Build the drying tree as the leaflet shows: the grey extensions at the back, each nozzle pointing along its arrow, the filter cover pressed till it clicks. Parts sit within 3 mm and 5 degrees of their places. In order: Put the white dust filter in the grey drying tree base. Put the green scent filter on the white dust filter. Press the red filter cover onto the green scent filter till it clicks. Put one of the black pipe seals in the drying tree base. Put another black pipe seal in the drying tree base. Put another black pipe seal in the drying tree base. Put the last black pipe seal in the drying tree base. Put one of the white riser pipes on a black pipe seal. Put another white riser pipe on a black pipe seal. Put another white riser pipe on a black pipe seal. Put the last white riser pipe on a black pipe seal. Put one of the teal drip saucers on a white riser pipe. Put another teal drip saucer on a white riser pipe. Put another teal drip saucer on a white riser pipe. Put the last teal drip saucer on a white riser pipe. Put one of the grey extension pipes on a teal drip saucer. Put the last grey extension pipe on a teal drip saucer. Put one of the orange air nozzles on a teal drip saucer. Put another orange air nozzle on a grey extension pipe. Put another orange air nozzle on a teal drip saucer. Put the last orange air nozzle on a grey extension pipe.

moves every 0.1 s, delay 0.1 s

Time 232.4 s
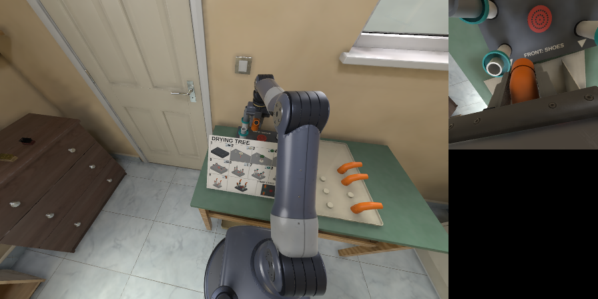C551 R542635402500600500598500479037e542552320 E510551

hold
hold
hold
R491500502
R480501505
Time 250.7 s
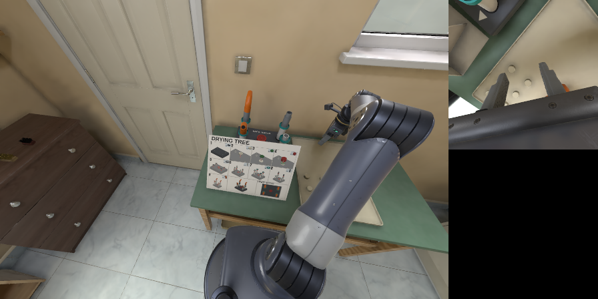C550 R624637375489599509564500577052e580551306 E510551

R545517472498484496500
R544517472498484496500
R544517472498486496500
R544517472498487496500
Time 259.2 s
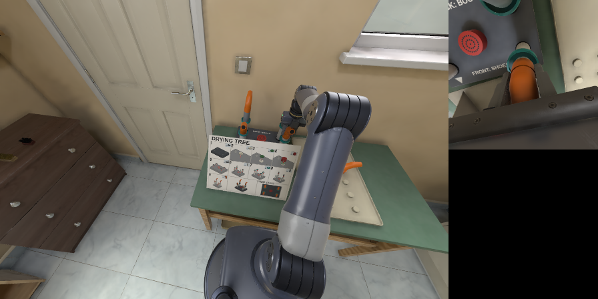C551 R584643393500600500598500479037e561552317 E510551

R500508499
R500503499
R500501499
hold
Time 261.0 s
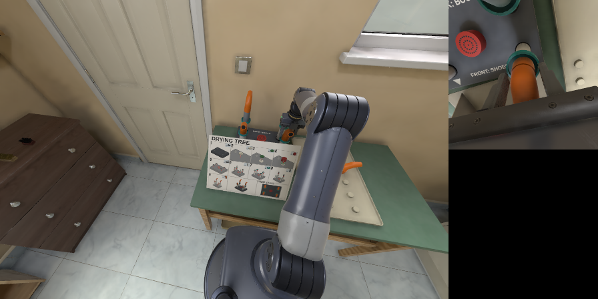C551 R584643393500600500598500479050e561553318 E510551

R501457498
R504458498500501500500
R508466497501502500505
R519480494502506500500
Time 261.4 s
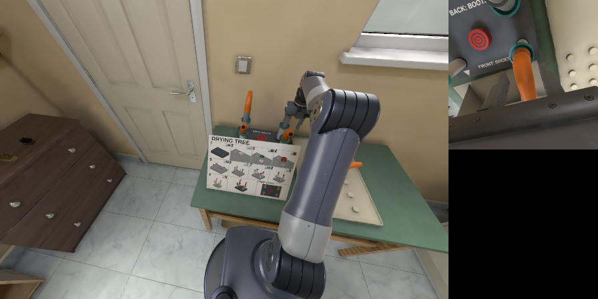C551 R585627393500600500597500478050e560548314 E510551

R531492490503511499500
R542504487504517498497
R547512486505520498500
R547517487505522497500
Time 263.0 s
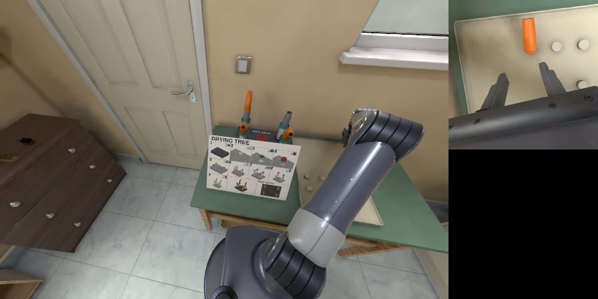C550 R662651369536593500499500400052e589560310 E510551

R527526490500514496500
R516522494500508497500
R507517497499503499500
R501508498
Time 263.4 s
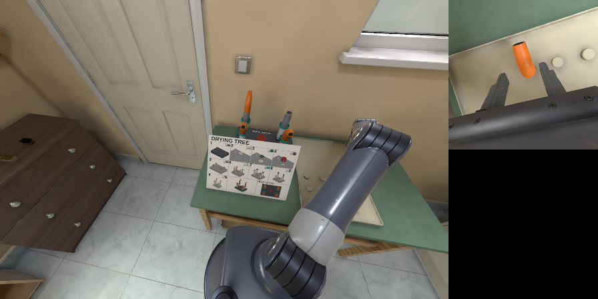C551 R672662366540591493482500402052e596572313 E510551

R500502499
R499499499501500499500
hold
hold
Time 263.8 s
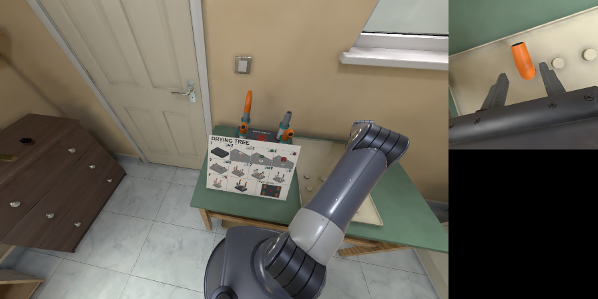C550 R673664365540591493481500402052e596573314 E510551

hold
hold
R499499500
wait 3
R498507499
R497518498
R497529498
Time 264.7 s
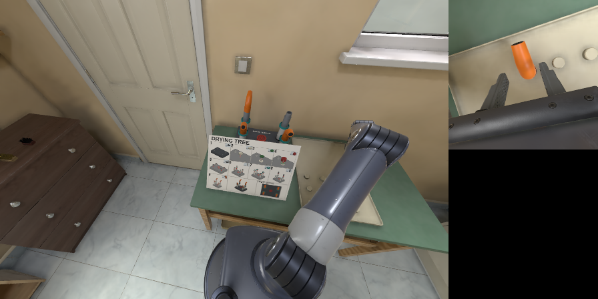C550 R672665366540591493481500402052e596573314 E510551

R499535499
R500535500
R500530500
R499522499
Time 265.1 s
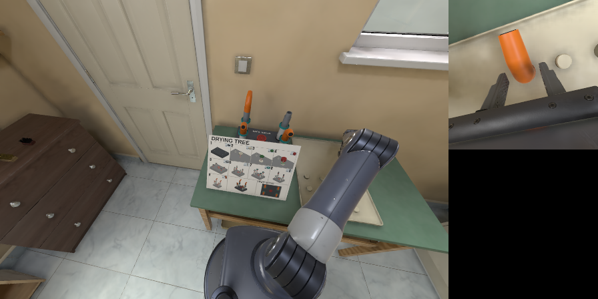C551 R672679365540591492481500402052e599581317 E510551

R499515499500499500500
R499506499
hold
hold
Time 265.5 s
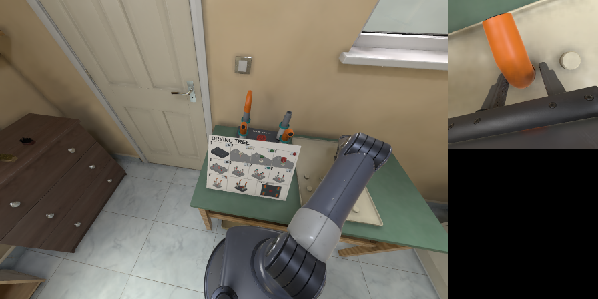C551 R672687365540591493482500402052e600585318 E510551

R500499499500500500460
R500499499500500500460
R499499499500500500460
R499499499500500500460
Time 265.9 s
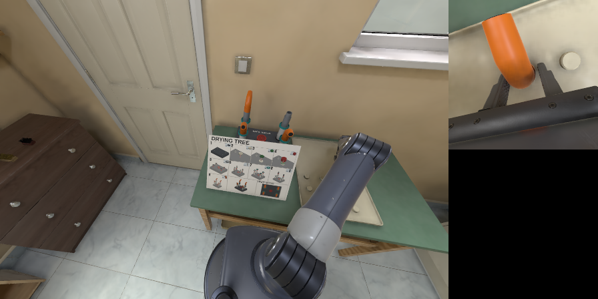C550 R672687365540591493482500402043e600585318 E510551

R500499500500500500490
R500499499500500500490
R499499499500500500490
hold
hold
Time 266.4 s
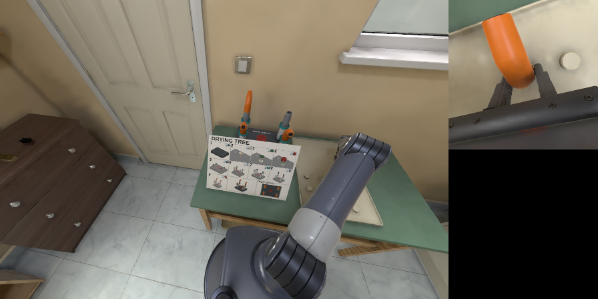C550 R672687365540591492482500402037e600585318 E510551

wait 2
R500489499
R499478500
R495466502500498500500
R490458506500494500500
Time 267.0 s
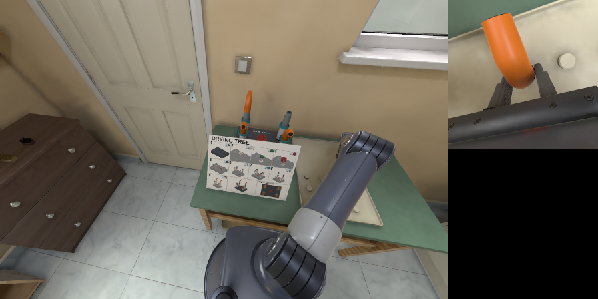C551 R671681365540591493482500402037e599582317 E510551

R482454511500489500500
R476457515500484500500
R471460518500481500500
R468463521500479500500
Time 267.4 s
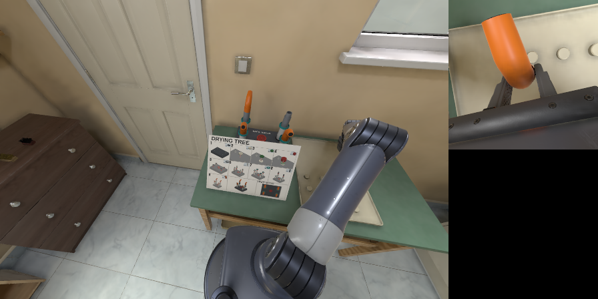C550 R663662372541591501502500400037e592569314 E510551

R466467522500478500500
R464468524500477500500
R463470525500476501500
R462472525500475501500
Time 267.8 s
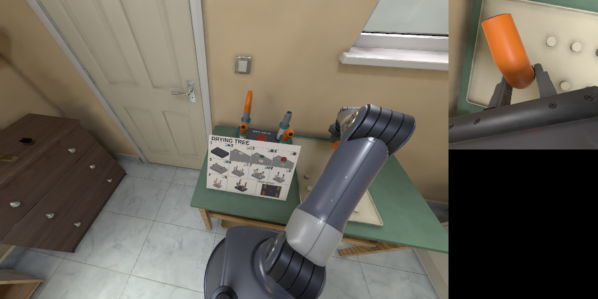C550 R648647382539591514536500407037e582557312 E510551

R462473524500475500500
R461472525501474500500
R461472525500475501500
R460472525500475501500
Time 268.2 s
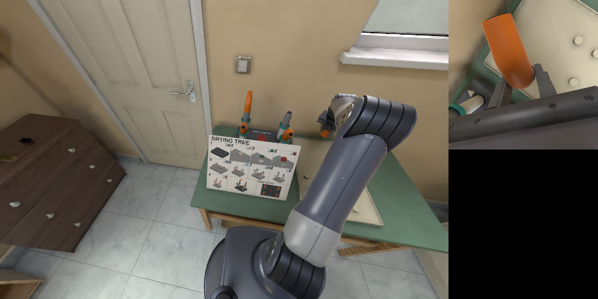C550 R631635394530591528568500427037e574550309 E510551

R460473524500476500500
R461473524501477500500
R462473524501479500500
R462473523500481500500
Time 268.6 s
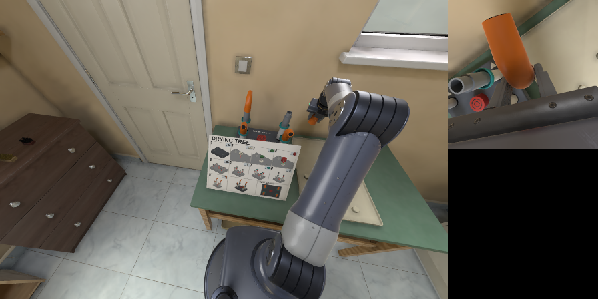C550 R614624405518591537590500455037e568547309 E510551

R466477520500485501500
R472484516500489501500
R481494511500493500500
R489502506500496500500
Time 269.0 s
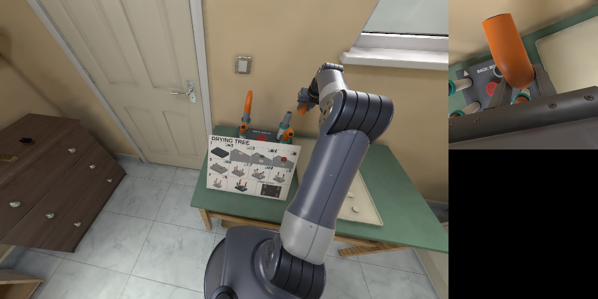C551 R600615414510591539597500475037e564548312 E510551

R496504502
R499501499501500500500
hold
hold
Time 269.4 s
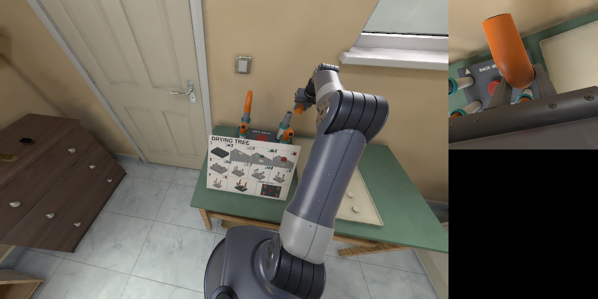C551 R598617415509591540597500477037e563549313 E510551

hold
hold
R501499499
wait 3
R495501502
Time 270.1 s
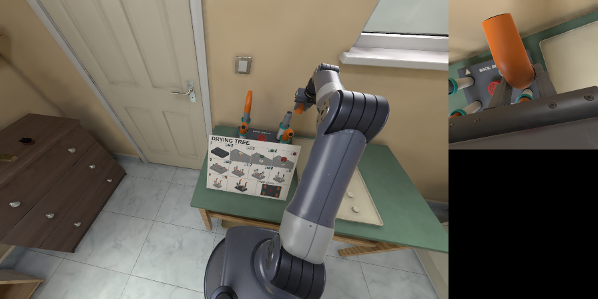C551 R599617415509591540597500477037e564549313 E510551

R488502506
R484503509
R483504509
R487505507
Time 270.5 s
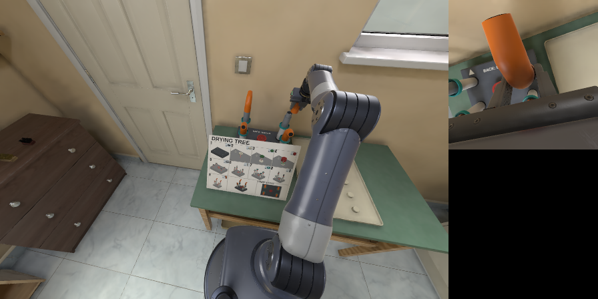C551 R594618418509591540597500477037e562550315 E510551

R492505504
R496504501
R498504499
R500506499
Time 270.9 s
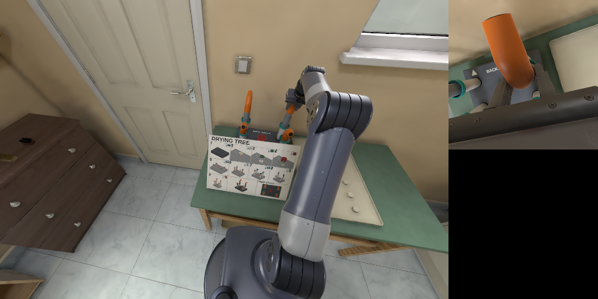C551 R590621420509591540597500477037e560551316 E510551

R500509499
R501511499
R500511499
R500510499
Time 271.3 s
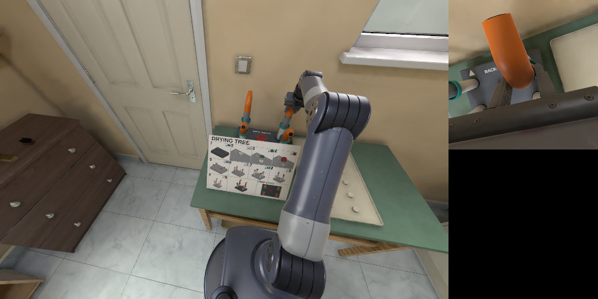C551 R590625420509591540597500477037e561552317 E510551

R500508498
hold
hold
hold
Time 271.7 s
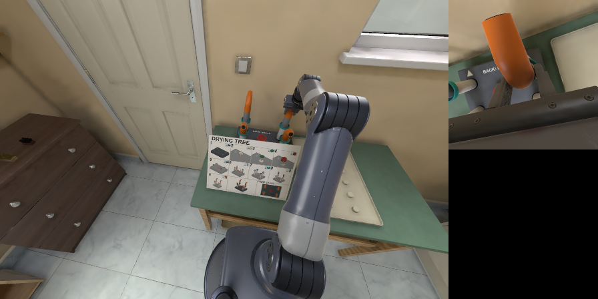C551 R590628420509591540597500477037e561552318 E510551

R500501499500500500514
R500501499500500500513
hold
hold
hold
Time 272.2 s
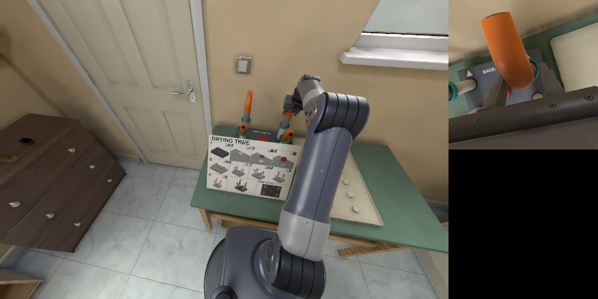C551 R590629420509591540597500477050e561553318 E510551

hold
R500489499
R500477499
R500464499
R500457498
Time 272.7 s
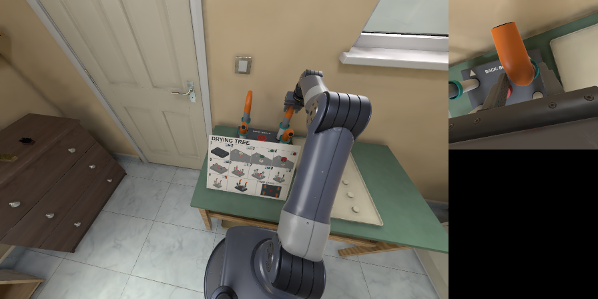C551 R590622420509591540597500477050e560552317 E510551

R500457497
R499462494500500500530
R497468488
R495474480
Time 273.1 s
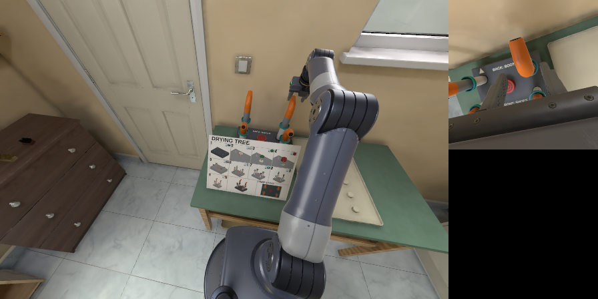C551 R590604418509591540597500477059e560549314 E510551

R492479470
R490484463
R489489461
R490494464
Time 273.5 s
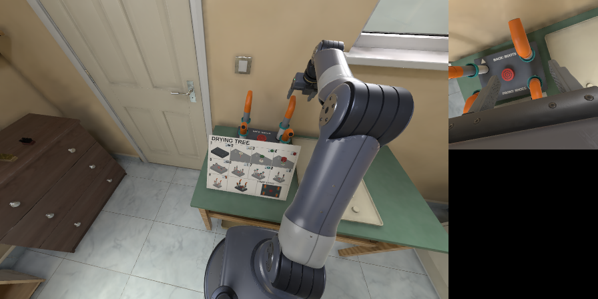C550 R586596406509591540597500477080e556539302 E510551

R493501474
R497506485
R499506494
hold
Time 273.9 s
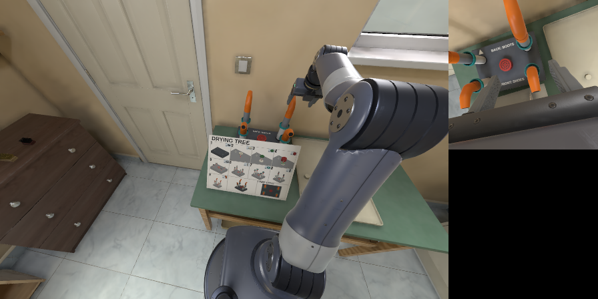C550 R583597396509591540597500477080e553533292 E510551

hold
hold
hold
hold
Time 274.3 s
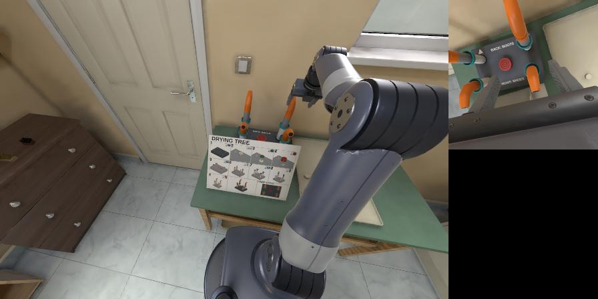C550 R583597396509591540597500477080e553533292 E510551

hold
hold
hold
hold
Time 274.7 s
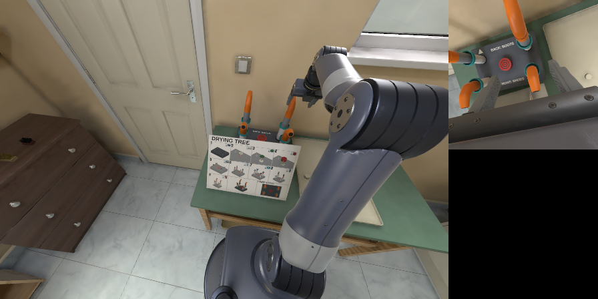C550 R583597396509591540597500477080e553533292 E510551

done
